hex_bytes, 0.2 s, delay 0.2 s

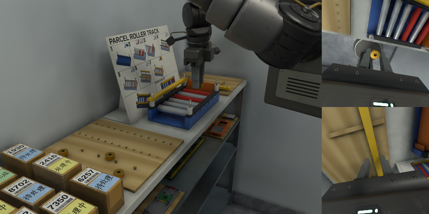R 180 369 1268, 0 100 0, -49 0 -87, 32. L 116 265 843, 5 99 9, 48 -10 87, 26. Camera 1247, 0 38 92, 100 0 0

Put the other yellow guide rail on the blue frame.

80380B830800800800EA0800800800800800800E22
